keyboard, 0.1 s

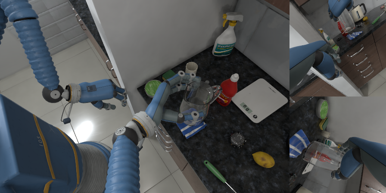R 134 635 321, 97 21 10, -10 -1 100, 92, tips 27 22 198, 37 141 200, 8 138 200, -21 139 194. L -228 832 422, 26 96 10, -90 28 -34, 34, tips 26 -45 198, 42 -105 200, 11 -104 199, -19 -64 106. Camera 865, -9 87 48, 99 10 0

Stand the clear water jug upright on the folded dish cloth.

R> f9 x15
